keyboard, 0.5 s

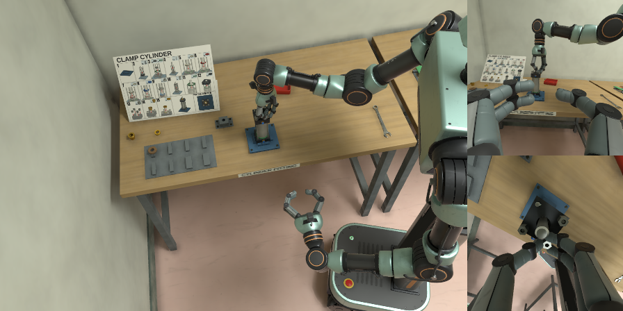R 15 1276 1012, 0 100 0, 72 0 69, 2, tips 0 -11 145, 12 8 146, -12 9 147. L 112 1237 651, -17 -11 98, 99 0 17, 29, tips 0 24 129, 12 -23 131, -12 -23 131. Base. Camera 2317, -7 84 54, 100 9 0

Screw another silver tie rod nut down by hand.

R> a1 w1 e36 x2 thumb 0 -1 1 index 0 0 1 middle 0 2 0 L> x1
